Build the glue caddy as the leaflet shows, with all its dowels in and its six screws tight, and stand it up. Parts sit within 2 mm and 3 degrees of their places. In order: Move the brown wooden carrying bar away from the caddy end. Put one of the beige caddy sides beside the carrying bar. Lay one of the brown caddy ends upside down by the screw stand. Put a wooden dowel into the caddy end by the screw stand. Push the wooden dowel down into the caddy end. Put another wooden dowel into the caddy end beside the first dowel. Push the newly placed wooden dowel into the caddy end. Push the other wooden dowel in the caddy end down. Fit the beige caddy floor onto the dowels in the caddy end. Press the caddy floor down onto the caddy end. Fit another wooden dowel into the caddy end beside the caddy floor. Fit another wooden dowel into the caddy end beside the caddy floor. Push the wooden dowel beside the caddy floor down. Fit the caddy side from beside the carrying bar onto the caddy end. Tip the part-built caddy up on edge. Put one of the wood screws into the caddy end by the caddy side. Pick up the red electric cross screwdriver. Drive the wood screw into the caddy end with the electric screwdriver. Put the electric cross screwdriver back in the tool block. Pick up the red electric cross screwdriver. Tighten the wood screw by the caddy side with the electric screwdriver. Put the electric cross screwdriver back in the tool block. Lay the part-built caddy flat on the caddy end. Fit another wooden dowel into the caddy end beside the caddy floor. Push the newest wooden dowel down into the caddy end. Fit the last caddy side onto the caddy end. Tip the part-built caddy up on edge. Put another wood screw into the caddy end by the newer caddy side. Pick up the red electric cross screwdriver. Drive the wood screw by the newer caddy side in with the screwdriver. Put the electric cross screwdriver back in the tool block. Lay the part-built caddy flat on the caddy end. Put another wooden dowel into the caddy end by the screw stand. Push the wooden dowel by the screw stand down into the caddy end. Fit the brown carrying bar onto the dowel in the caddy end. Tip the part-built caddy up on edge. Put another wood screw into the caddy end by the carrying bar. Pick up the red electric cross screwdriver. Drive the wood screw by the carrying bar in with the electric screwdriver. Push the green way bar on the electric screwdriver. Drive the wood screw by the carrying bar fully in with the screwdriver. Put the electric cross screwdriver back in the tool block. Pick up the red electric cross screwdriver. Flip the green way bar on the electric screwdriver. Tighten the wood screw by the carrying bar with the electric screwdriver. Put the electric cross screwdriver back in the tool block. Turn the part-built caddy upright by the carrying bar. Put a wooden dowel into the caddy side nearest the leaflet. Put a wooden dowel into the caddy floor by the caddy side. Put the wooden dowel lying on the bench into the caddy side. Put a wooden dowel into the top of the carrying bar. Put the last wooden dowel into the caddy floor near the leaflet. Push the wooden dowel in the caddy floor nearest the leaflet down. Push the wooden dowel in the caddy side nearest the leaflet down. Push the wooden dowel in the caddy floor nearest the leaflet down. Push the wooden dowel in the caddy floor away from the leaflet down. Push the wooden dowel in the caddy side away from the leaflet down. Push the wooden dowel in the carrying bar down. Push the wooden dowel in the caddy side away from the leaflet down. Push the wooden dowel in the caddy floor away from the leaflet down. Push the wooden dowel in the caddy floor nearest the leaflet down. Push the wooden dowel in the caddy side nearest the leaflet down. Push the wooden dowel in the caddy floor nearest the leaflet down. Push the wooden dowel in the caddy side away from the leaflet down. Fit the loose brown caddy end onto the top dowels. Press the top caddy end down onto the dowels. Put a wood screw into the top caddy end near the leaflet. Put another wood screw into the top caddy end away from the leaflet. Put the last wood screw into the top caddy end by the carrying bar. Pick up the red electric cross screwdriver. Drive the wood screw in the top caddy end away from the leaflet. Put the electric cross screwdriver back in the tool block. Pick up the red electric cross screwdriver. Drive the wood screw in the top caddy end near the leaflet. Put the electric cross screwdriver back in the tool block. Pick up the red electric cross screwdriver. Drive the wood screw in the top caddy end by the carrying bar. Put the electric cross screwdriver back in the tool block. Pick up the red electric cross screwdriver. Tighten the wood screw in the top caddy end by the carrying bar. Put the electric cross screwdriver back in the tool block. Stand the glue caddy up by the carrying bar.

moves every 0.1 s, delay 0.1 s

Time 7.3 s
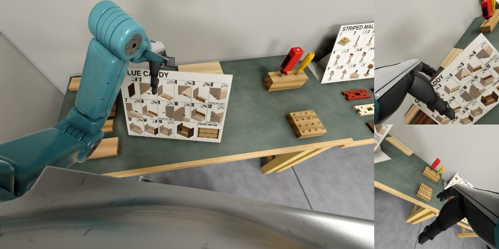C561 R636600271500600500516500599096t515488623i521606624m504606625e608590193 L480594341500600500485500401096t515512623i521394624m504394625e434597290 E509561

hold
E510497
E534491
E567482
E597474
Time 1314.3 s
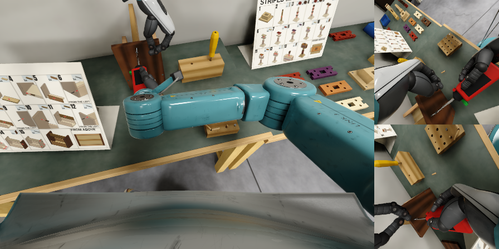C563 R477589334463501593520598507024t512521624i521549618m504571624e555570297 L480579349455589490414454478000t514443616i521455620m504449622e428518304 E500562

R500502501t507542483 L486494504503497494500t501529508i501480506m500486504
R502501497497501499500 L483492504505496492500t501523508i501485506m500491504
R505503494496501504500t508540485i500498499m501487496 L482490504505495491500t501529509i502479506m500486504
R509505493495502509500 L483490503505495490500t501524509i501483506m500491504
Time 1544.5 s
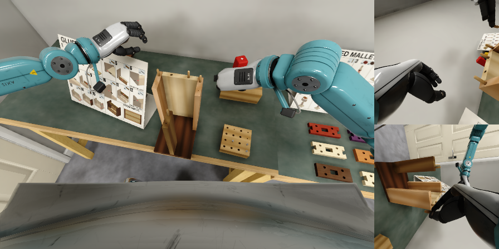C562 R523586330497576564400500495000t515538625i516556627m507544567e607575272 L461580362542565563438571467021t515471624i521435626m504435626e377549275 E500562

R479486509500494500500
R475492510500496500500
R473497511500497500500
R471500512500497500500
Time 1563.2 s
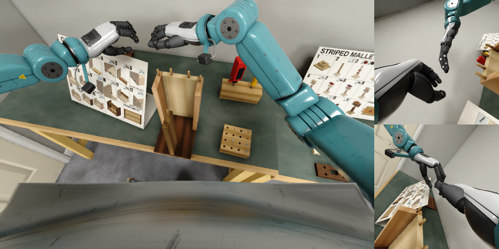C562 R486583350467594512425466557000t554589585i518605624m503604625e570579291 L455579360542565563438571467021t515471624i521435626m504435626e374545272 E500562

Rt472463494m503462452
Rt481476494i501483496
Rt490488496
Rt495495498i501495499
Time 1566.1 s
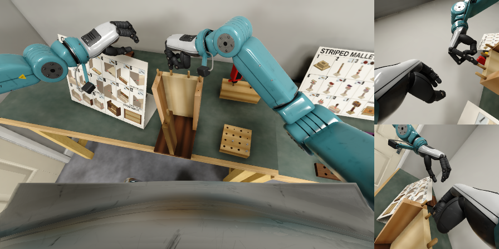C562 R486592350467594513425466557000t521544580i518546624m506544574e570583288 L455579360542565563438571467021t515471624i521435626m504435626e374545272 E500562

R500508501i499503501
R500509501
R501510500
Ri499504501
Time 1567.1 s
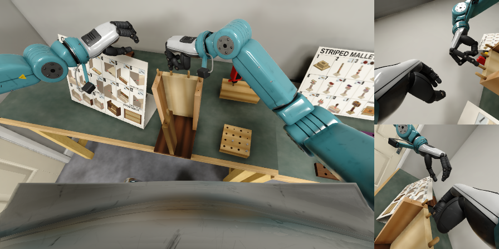C562 R486593350467593513425465557000t521544580i517546624m506544574e570583288 L455579360542565563438572467021t515471624i521435626m504435626e374545272 E500562

R501514499
R501516499
hold
hold
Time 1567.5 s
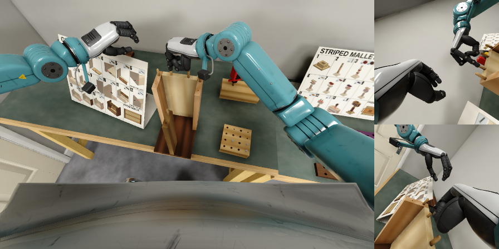C562 R486594350466593514426464557000t521545580i517550625m506544574e571584287 L455579360542565563438572468021t515471624i521435626m504435626e374545272 E500562

hold
R501516500i500502500
R502518500
R502520500
R501520500i499501500
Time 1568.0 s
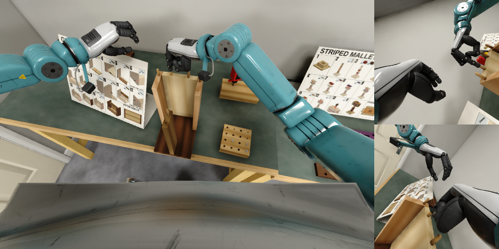C562 R486595350466593514426464556000t521545580i517550625m506544574e571584287 L455579360542565563438572467021t515471624i521435626m504435626e374545272 E500562

hold
R501519500i500500501
Ri500499501
hold
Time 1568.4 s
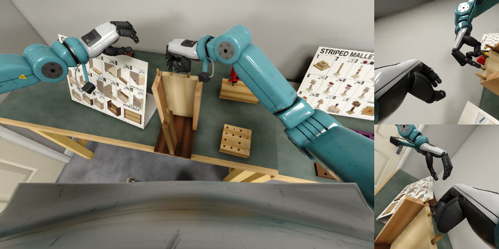C562 R486595350465593514426464556000t521545580i517550625m506544574e571585287 L455579360542565563438572468021t515471624i521435626m504435626e374545272 E500562

hold
R501520500i500499500
R502521500
R502521500
Ri500498499
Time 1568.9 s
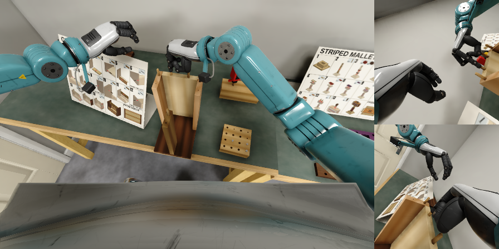C562 R486595350465593514426463556000t521545580i517550625m506544574e571585286 L455579360542565563438572468021t515471624i521435626m504435626e374545272 E500562

Ri500497499
hold
R502521500
R503522499i500498499
hold
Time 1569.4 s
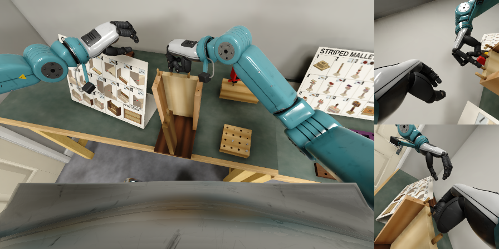C562 R486595350465593514426463556000t521545580i517549625m506544574e571585286 L455579360542565563438572468021t515471624i521435626m504435626e374545272 E500562

R503522499
R503522500i500497499
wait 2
R502518500
R502515500i500498500
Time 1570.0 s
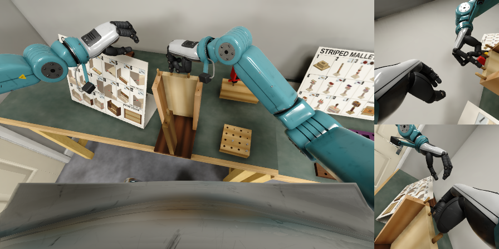C562 R486595350465592514426463556000t521545580i517549625m506544574e571585286 L455579360542565563438572468021t515471624i521435626m504435626e374545272 E500562

R501512501
R501509501i500497499
R501505501
R501502500
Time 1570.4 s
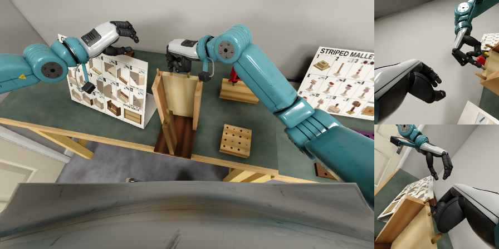C562 R486595350466593513425465557000t521545580i517549625m506544574e571584287 L455579360542565563438572467021t515471624i521435626m504435626e374545272 E500562

R500499501i501496499
R499497501
R499495501
R499493500i500499500
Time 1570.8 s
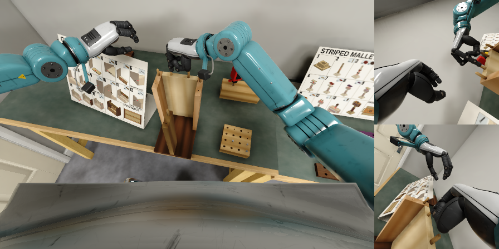C562 R486594350467594512425467557000t521545580i518546624m506544574e570583287 L455579360542565563438571467021t515471624i521435626m504435626e374545272 E500562

R498490500i499502501
R497490500
R493493500
R488496500e495494506
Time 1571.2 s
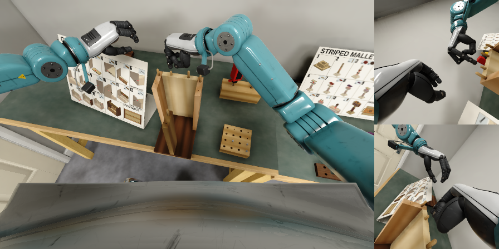C562 R485591350468594512425466557000t521545580i517547624m506544574e570582289 L455579360542565563438571467021t515471624i521435626m504435626e374545272 E500562

R486498499e496492507
R487499499e495493506
R487499500e492496504
R487499500e490498503
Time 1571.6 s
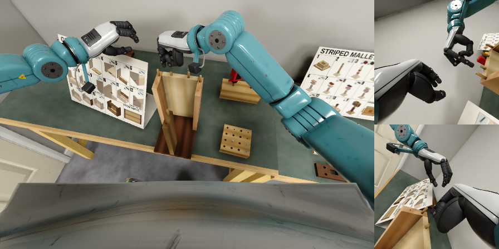C562 R480589350468594512425467557000t521545580i517548625m506544574e568579291 L455579360542565563438572467021t515471624i521435626m504435626e374545272 E500562

R489500499e492499502
R492501499
hold
R499501500
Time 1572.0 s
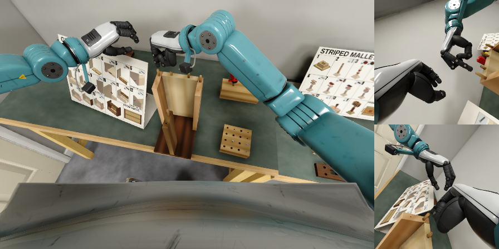C562 R475589349468594512425467557000t521545580i517548625m506544574e564579292 L455579360542565563438571467021t515471624i521435626m504435626e374545272 E500562

hold
R500501500
hold
hold
R500503499
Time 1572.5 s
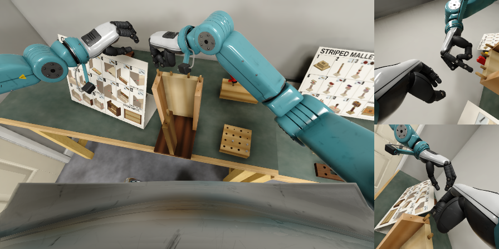C562 R475590350467594512425466557000t521545580i517548625m506544574e564579292 L455579360542565563438571467021t515471624i521435626m504435626e374545272 E500562

R500505498
R500506499
R501505499
R501505499
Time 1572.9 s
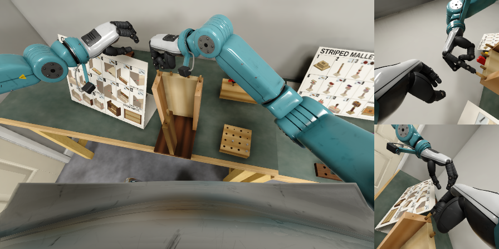C562 R475592349467594512425466557000t521545580i517548625m506544574e564580291 L455579360542565563438571467021t515471624i521435626m504435626e374545272 E500562

R500505500i500499500
hold
hold
R500503500
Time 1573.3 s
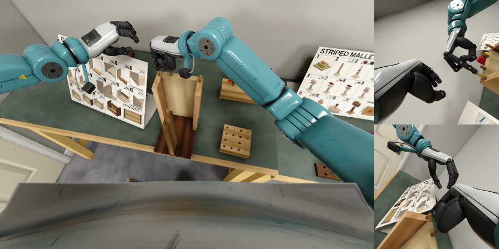C562 R475592349467594513425466557000t521545580i517547624m506544574e564580291 L455579360542565563438571467021t515471624i521435626m504435626e374545272 E500562

Ri500501500
hold
R500506500
R500509500i500502501
R501511500
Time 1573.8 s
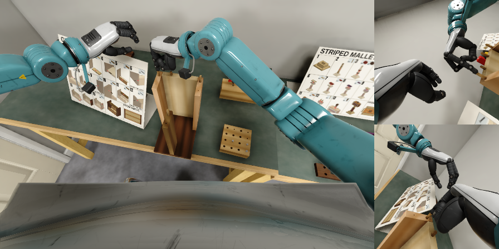C562 R475593349467593513425466557000t521544580i518547624m506544574e564580291 L455579360542565563438571467021t515471624i521435626m504435626e374545272 E500562

R502512499i499503501
R502513499
R502514499i500501500
hold
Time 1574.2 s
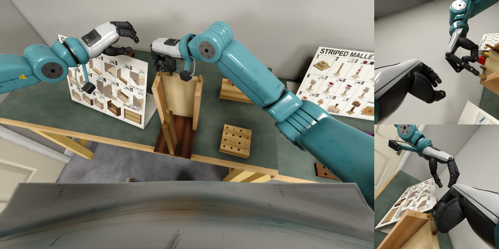C562 R475594349466593513425465557000t521545580i517549625m506544574e565581290 L455579360542565563438572467021t515471624i521435626m504435626e374545272 E500562

Ri500499500
Ri499502501
hold
R501513501i500498499
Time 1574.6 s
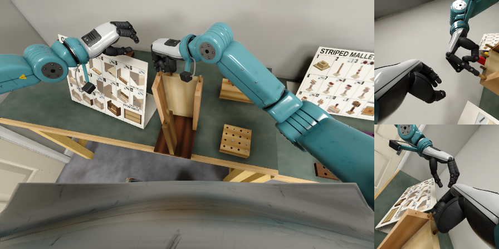C562 R476594349466593513426465557000t521545580i517551625m506544574e565581290 L455579360542565563438572467021t515471624i521435626m504435626e374545272 E500562

R500515502i500496499
R500517502
R501518501
R502519500
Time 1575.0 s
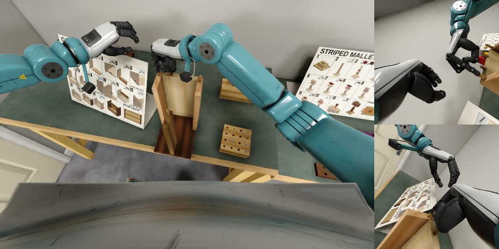C562 R475594349466593514426464556000t521545580i517548624m506544574e565582290 L455579360542565563438572467021t515471624i521435626m504435626e374545272 E500562

R502519500
hold
hold
R502520501
R502522501
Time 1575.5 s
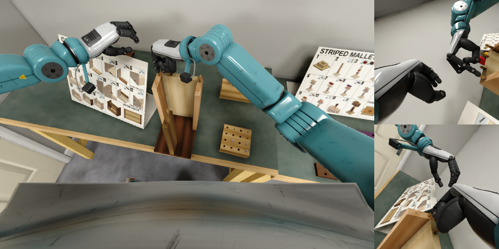C562 R475595350465593514426464556000t521545580i517548625m506544574e565582290 L455579360542565563438572468021t515471624i521435626m504435626e374545272 E500562

R502522501
R502522501i500498499
hold
Ri500497499
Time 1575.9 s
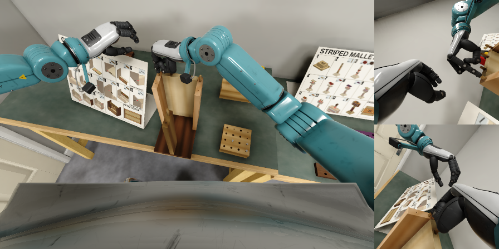C562 R475595350465593514426463556000t521545580i517548624m506544574e565582290 L455579360542565563438572468021t515471624i521435626m504435626e374545272 E500562

Ri500498500
Ri500497499
Ri500499500
R502522501
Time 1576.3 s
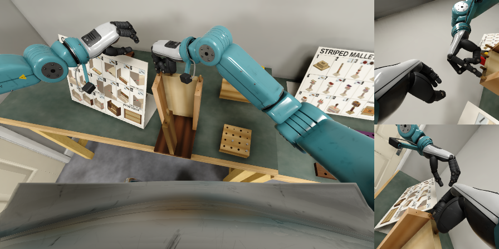C562 R475595350465593514426463556000t521545580i517547624m506544574e565582290 L455579360542565563438572468021t515471624i521435626m504435626e374545272 E500562

R501523501
hold
hold
hold
R502520501
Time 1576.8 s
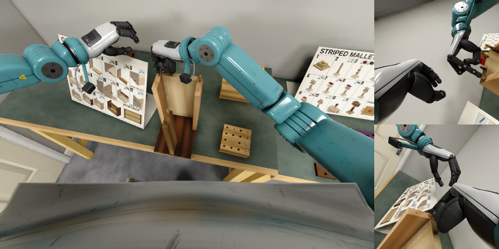C562 R475596350465593514426463556000t521545580i517547624m506544574e565582290 L455579360542565563438572468021t515471624i521435626m504435626e374545272 E500562

R502517501
R501513500
R500509500
R500505500
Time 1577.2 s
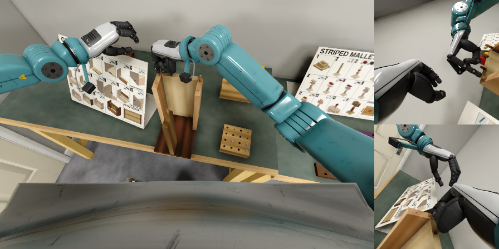C562 R475595350466593513426465557000t521545580i517547624m506544574e564582290 L455579360542565563438572467021t515471624i521435626m504435626e374545272 E500562

R500501500
R500498500
R500495500i500501500
R501493500
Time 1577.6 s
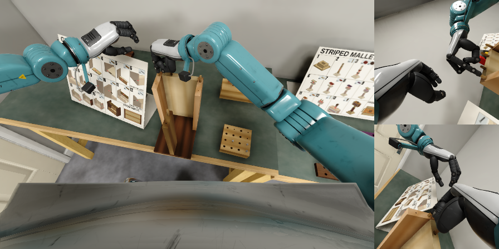C562 R475594349467594512425466557000t521545580i517547624m506544574e564581290 L455579360542565563438571467021t515471624i521435626m504435626e374545272 E500562

R502494500
R507497501
R511498501
R513500501
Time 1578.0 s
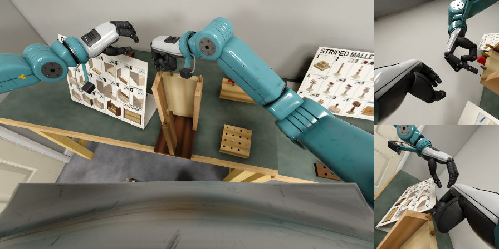C562 R476592349467594512425466557000t521545580i517548624m506544574e565580291 L455579360542565563438572467021t515471624i521435626m504435626e374545272 E500562

R513501501
R513500501
R512499500
R510500500
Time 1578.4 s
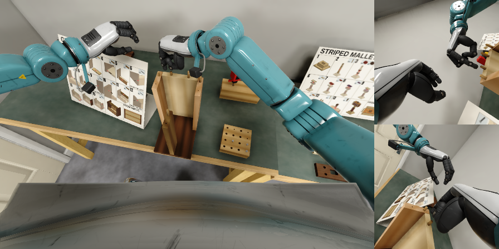C562 R482592350467594513425466557000t521545580i517548624m506544574e570580290 L455579360542565563438572467021t515471624i521435626m504435626e374545272 E500562

R509502501
R505503501
R502503500
hold
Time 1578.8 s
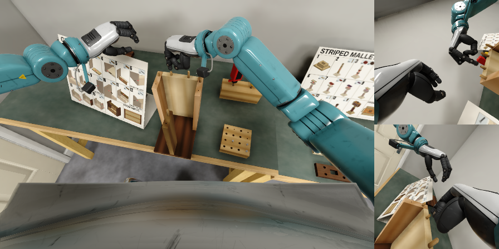C562 R486593350467594512425466557000t521545580i517548624m506544574e573581289 L455579360542565563438571467021t515471624i521435626m504435626e374545272 E500562

hold
hold
R500503500
R501505500
R501507500
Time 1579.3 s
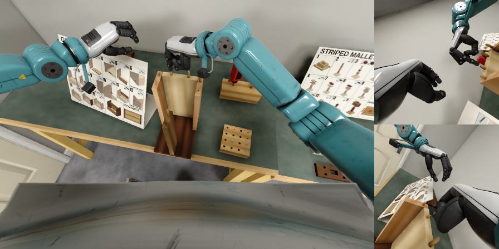C562 R486594350467594512425466557000t521545580i517548624m506544574e573581288 L455579360542565563438571467021t515471624i521435626m504435626e374545272 E500562

R501508500
R501508500i499503501
R501509500i499503501
R502511500
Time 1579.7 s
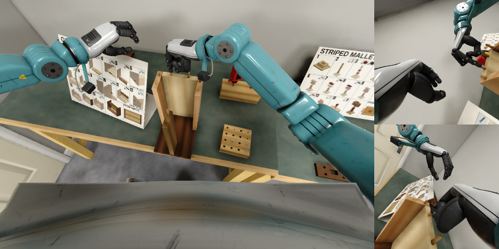C562 R486595350467593513425466557000t521545580i517549625m506544574e573582288 L455579360542565563438572467021t515471624i521435626m504435626e374545272 E500562

R502513501
hold
hold
R501516500
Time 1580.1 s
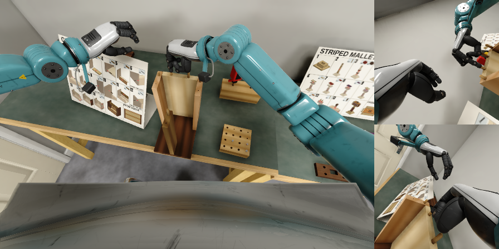C562 R486595350466593514425465556000t521545580i517550625m506544574e573582288 L455579360542565563438572467021t515471624i521435626m504435626e374545272 E500562

R501518500
R501520500i500501500
R502521501
Ri501496499
